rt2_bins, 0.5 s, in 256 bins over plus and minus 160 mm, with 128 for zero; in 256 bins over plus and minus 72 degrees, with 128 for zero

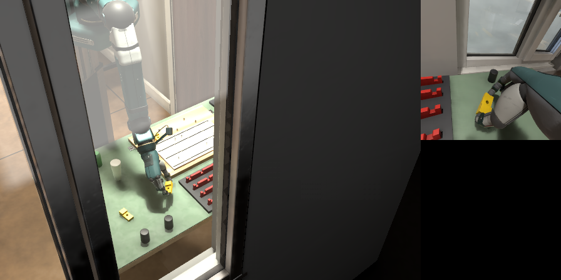R 528 -370 38, 43 13 -89, 30 -95 0, 29, tips 15 16 124, 16 75 125, 6 44 69. Base. Camera 1104 -1374 1257, -29 69 -66, 92 39 1

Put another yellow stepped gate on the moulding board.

0 97 209 146 126 132 144 218 128 128 128 128 128 128 128 128 128 128 128 128
